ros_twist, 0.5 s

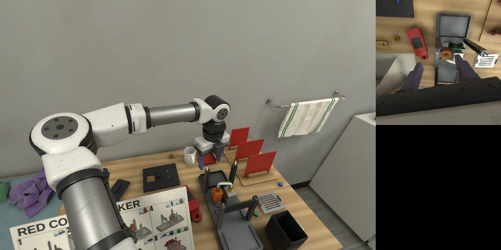R 653 -198 219, 0 0 -100, 27 -96 0, 68. Base. Camera 255 -20 679, 80 -19 -57, -23 -97 0

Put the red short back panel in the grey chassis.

twist: {linear: {x: 0.000, y: 0.000, z: 0.000}, angular: {x: 0.00, y: 0.00, z: 0.00}}
gripper: {position: 0.068}
cmd_vel: {linear: {x: 0.001, y: -0.184}, angular: {z: -0.003}}
